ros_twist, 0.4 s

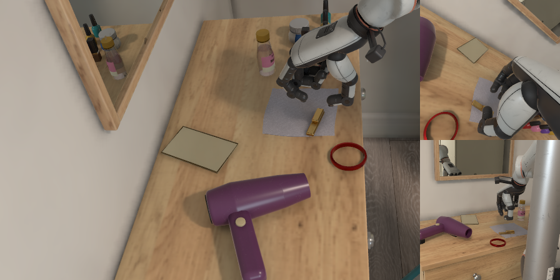R 491 -165 990, 1 0 -100, 97 -23 1, 21, tips 24 36 155, 24 96 156, 9 62 105, -14 57 94, -30 55 85. Camera 456 592 1664, 25 -67 -70, -97 -18 -17

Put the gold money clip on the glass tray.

twist: {linear: {x: -0.014, y: -0.029, z: -0.040}, angular: {x: 0.00, y: 0.02, z: -0.03}}
gripper: {position: 0.021}
thumb: {thumb_x: 0.000, thumb_y: 0.000, thumb_z: 0.000}
index: {index_x: 0.000, index_y: 0.000, index_z: 0.000}
middle: {middle_x: 0.000, middle_y: 0.000, middle_z: 0.000}
ring: {ring_x: 0.000, ring_y: 0.000, ring_z: 0.000}
little: {little_x: 0.000, little_y: 0.000, little_z: 0.000}
